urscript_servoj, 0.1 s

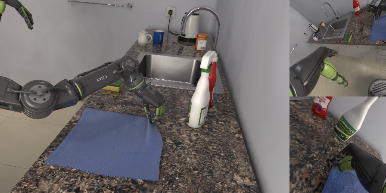R joints 68 24 -40 45 19 -75 54, 705 -366 18, 4 3 -100, 72 -70 1, 2, tips 15 34 126, 22 51 126, 4 52 126, -13 48 121, -27 51 109. L joints 127 31 -81 123 95 -98 93, 351 59 286, 0 0 -100, -100 0 0, 96, tips 15 12 123, 21 -106 124, 4 -106 125, -13 -107 122, -28 -104 102. Torso joints 421. Camera 189 -991 504, 54 71 -45, 81 -58 6
servoj([1.1799, 0.4183, -0.7037, 0.7929, 0.3273, -1.3121, 0.9463]) # right
rq_move(249) # right
set_thumb([0.015, 0.034, 0.126]) # right
set_index([0.022, 0.051, 0.126]) # right
set_middle([0.004, 0.052, 0.126]) # right
set_ring([-0.013, 0.048, 0.121]) # right
set_little([-0.027, 0.051, 0.109]) # right
servoj([2.2215, 0.5382, -1.4053, 2.1465, 1.6640, -1.7093, 1.6154]) # left
rq_move(0) # left
set_thumb([0.015, 0.012, 0.123]) # left
set_index([0.021, -0.106, 0.124]) # left
set_middle([0.004, -0.106, 0.125]) # left
set_ring([-0.013, -0.107, 0.122]) # left
set_little([-0.028, -0.104, 0.102]) # left
set_torso([0.421])

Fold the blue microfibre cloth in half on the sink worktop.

servoj([1.1808, 0.4180, -0.7038, 0.7951, 0.3279, -1.3185, 0.9454]) # right
rq_move(255) # right
set_thumb([0.015, 0.040, 0.125]) # right
set_index([0.021, 0.047, 0.125]) # right
set_middle([0.004, 0.051, 0.126]) # right
set_little([-0.027, 0.049, 0.109]) # right
